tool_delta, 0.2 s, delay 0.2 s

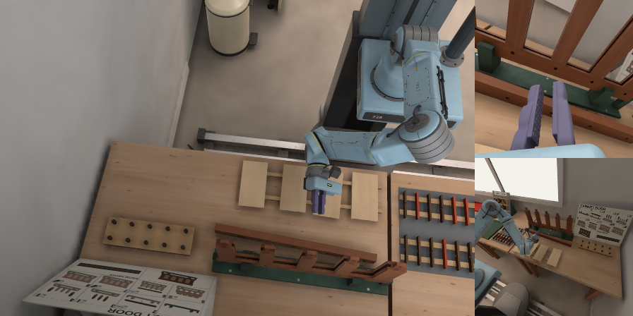R 195 1138 357, -10 10 -99, -83 -56 3, 13. Base. Camera 1287, -2 91 41, 100 2 0

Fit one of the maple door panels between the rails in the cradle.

R452553442503496466500 B500500500
